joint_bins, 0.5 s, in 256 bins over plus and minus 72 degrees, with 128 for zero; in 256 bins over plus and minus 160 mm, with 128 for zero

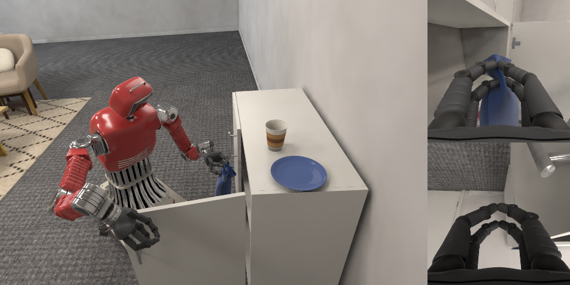R joints 119 37 -42 59 81 -97 -121, 815 -310 765, 37 44 -82, -77 64 0, 0, tips 18 -8 146, 18 5 146, -18 6 146, -18 -6 146. L joints 28 19 -2 139 24 -35 92, 637 196 653, 94 -33 9, -34 -94 1, 0, tips 19 4 147, 18 -11 146, -18 -4 144, -18 17 148. Torso joints 20. Camera 1391 -543 1494, -62 57 -55, 70 71 -6

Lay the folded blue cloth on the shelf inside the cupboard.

127 128 130 128 127 127 128 0 128 128 128 128 128 128 128 128 128 128 128 128 128 127 128 127 129 129 126 0 128 128 128 128 128 128 128 128 128 128 128 128 128
